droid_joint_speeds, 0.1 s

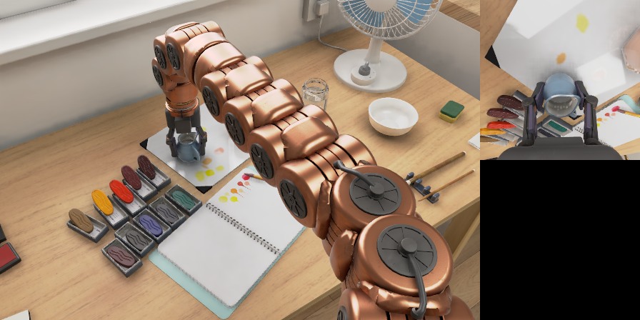R joints 36 28 -18 1 3 30 28, 752 -107 31, 0 0 -100, -45 -89 0, 52. Torso joints 550. Camera 62 164 746, 60 -36 -72, -52 -85 -1

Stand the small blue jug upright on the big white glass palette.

[0.00, 0.00, 0.00, 0.00, 0.00, 0.00, 0.00, 0.28, 0.000]
